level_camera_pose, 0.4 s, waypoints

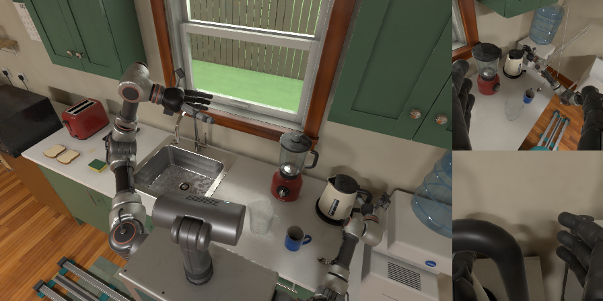R 683 967 774, 44 1 90, 90 -2 -44, 98, tips 0 -74 146, 23 43 147, 0 42 147, -23 43 147. L -65 448 708, 91 40 6, 14 -16 -98, 126, tips 0 76 145, 23 -74 147, 0 -74 147, -23 -74 147. Base. Camera 1128, -1 66 75, 100 1 0
R671742444544501590590498456098t500500500i500500500m500500500r500500500 L484612427591540506514484402126t500500500i500500500m500500500r500500500 B500500500

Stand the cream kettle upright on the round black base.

R665741433544501590590497456051t500536502i500485498m500485498r500484498
